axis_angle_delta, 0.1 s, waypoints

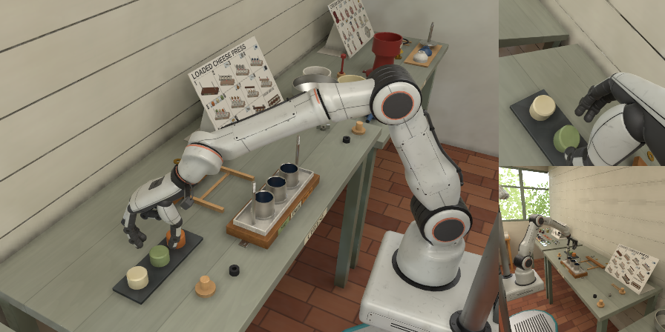R 687 287 920, 0 0 -100, 96 26 0, 60, tips 21 26 177, 34 107 178, 8 107 178, -14 57 94, -30 55 85. Camera 95 1032 1772, 34 -75 -56, -91 -41 0

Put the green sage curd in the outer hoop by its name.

position: -0.2 0.1 -1.0; gripper: 6.0; thumb: 0.0 0.0 0.0; index: 0.0 0.0 0.0; middle: 0.0 -0.1 0.0; ring: 0.0 0.0 0.0; little: 0.0 0.0 0.0
